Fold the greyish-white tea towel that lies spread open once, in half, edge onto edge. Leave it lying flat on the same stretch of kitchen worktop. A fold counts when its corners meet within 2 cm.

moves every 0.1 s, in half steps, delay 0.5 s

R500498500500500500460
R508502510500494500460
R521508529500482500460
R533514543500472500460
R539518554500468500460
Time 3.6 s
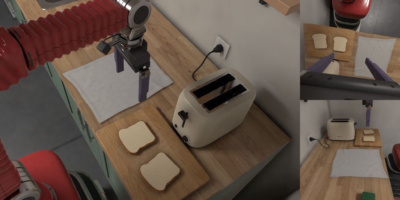C553 R494665392500600500446500584128

R542522557500466500460
R544524556500464500460
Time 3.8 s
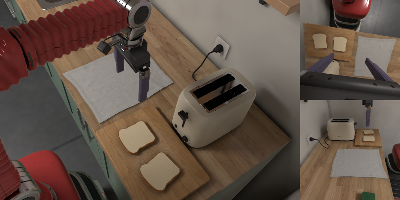C553 R494665392500600500445500584128

R543524554502464499460
R541526555502464499460
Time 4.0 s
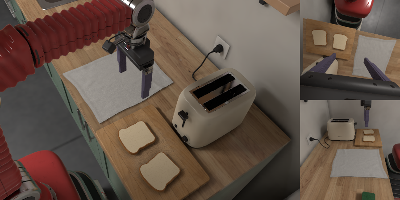C553 R497666396500600500439500579112

R541530553502464499460
R541532553501464497464
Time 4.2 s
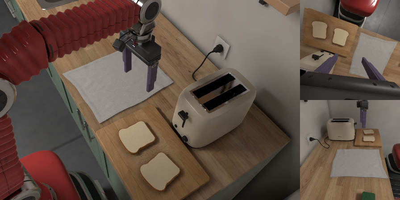C553 R501668402500600500430500571094

R538534552501464497500
R537536550500464500500
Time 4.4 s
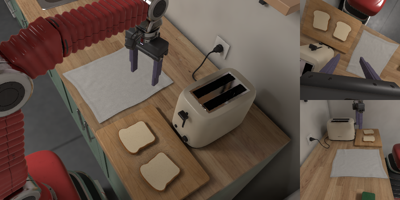C553 R506671408499600499421500561076

R537538548500466500500
R537540548502466499500
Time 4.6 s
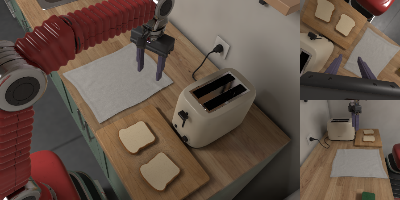C553 R510674414499600500413499550058

R536542546502464499500
R535546545502464499500
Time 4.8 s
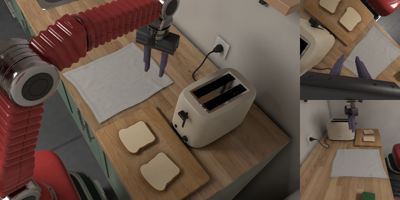C553 R514678419500600500407500538040

R533550543501466497500
R530552540501470497500
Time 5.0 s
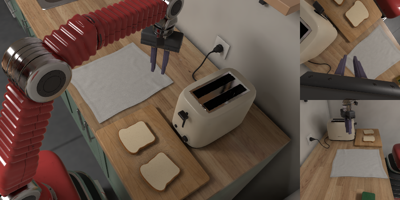C553 R518682424499600499403499525027

R526550535500478500500
R522546530
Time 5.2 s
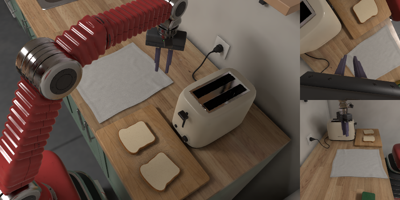C553 R522686430499600500401499513027

R516534520
R507514508
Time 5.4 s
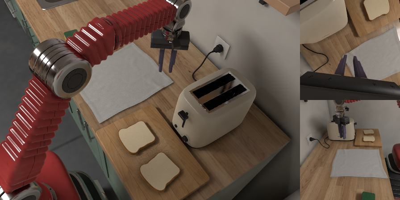C553 R526692434499600500400499500027

hold
hold
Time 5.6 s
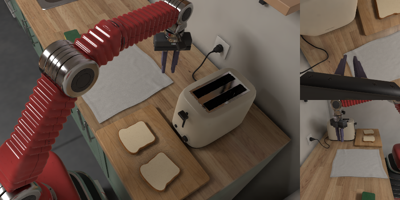C553 R529698439500600500401500489027

hold
hold
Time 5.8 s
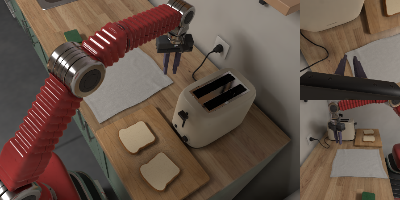C553 R531703442499600499401499487027

R498496501
R498494501
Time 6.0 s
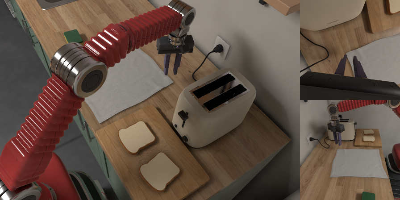C553 R532704442499600499401499487027

hold
hold
R497502499
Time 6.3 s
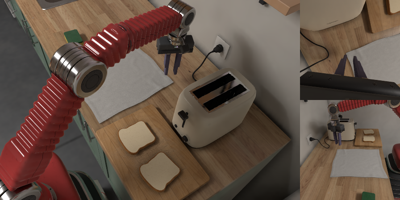C553 R532703442500600500401500487027

R494518500
R490534502
R488546502500498500500
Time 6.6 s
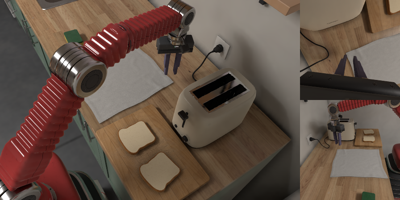C553 R531703442500600500401500487027

R489550504
R492550503
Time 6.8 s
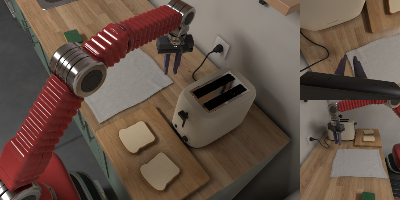C553 R532703442500600500401500487027

R496546499
R497538499
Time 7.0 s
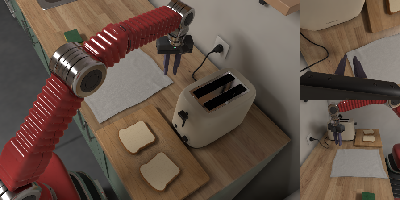C553 R531705442500600500401500487027

R498526501
R498518501
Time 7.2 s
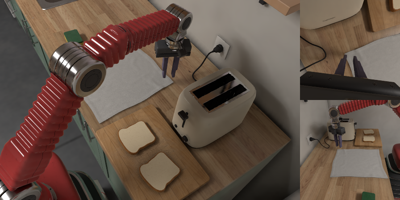C553 R530710442500600500401500487027

R498518501500500500500
hold
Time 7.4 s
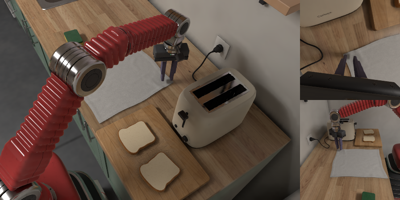C553 R529715443500600500401500486027

hold
R498512501
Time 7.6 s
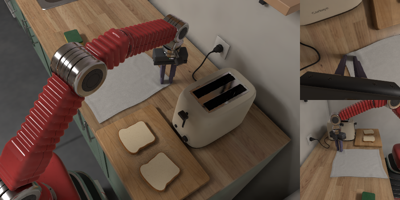C553 R529719443500600500401500486027

R498508501
hold
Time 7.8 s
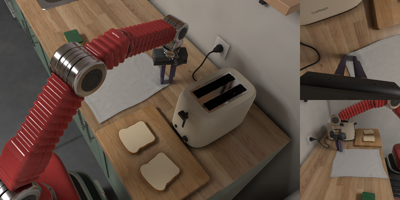C553 R529719443500600500401500486027

R498508501
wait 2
R498508501500500500490
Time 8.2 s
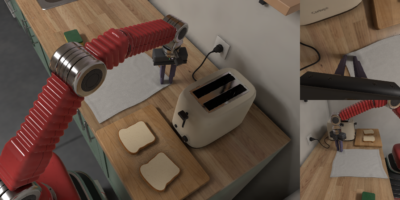C553 R529719443500600500401500486027

R498510501500500500490
R498510501500500500490
hold
R500510500501500502490
R499510498501500502492
R499510498500500500492
R499510498500500500495
R499510498
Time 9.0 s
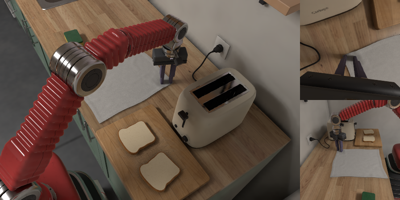C553 R529719443501600500401500486025

R499510498498500501500
hold
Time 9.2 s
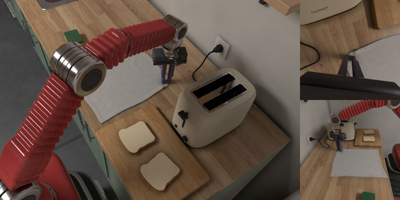C553 R529719443500600500401500486016

R497506499499500498500
R487488500501502491490
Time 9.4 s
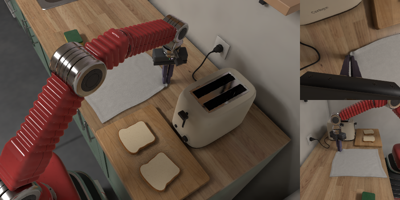C553 R529719443500600500401500486007

R475466503502504482500
R456446503502506476500
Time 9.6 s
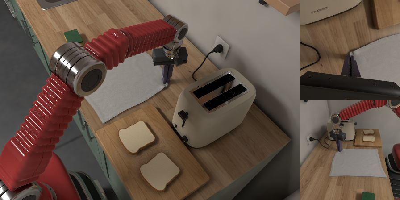C553 R529719443500600501401500486004

R438438506502506471500
R423448505502508471500
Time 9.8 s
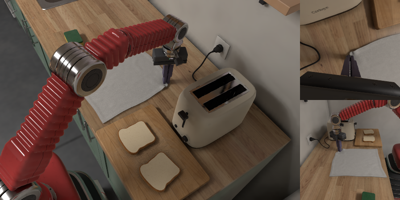C553 R529719443500600500401500486004

R413462500502508476500
R407472496500506483500
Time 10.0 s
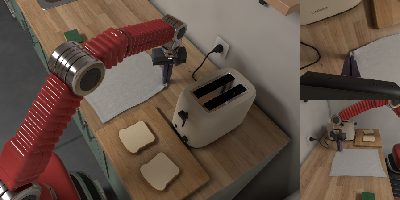C553 R528719443502600500401503487003

R406476492501504485500
R404480488500502487500
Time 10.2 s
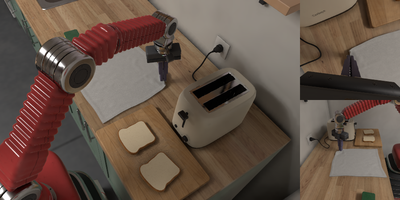C553 R524714443511599501401511489003

R402482482500498489500
R409482472499494492500
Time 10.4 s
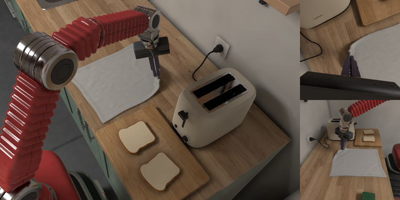C553 R516708444522598502403522492003

R415482459500488494500
R422478450500480494500
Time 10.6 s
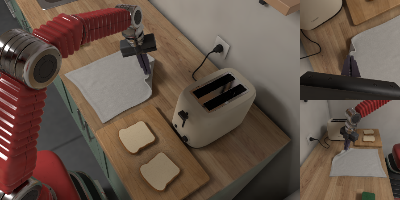C553 R506705444529596502404529494003

R430476442501472496500
R451476441501466497500
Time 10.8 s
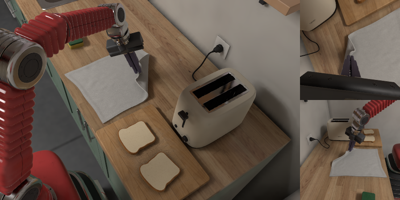C553 R496703442534594502406534495003

R471478443500466500500
R486482450498468501500
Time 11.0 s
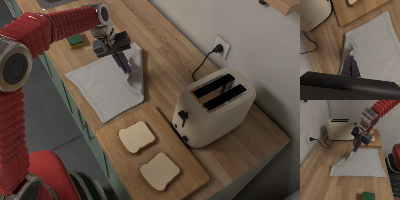C553 R486702440537593503407537493003

R496486459498474501500
R500490477498486501500
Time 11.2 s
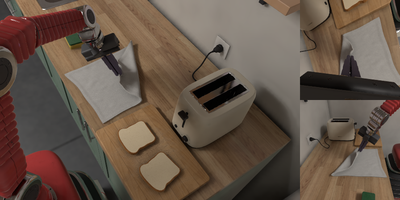C553 R478700434539592506409540487003

R501494491
hold
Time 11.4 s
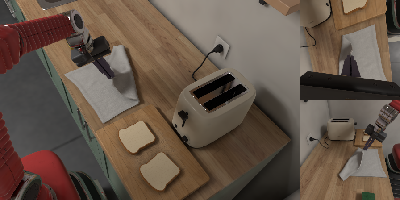C553 R472698428540591511412541476003

hold
R503498486500488500500
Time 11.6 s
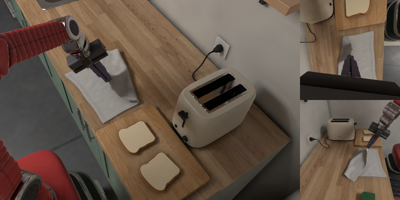C553 R471696423538591516415541466003

R506498470499478503500
R506498459499472503500
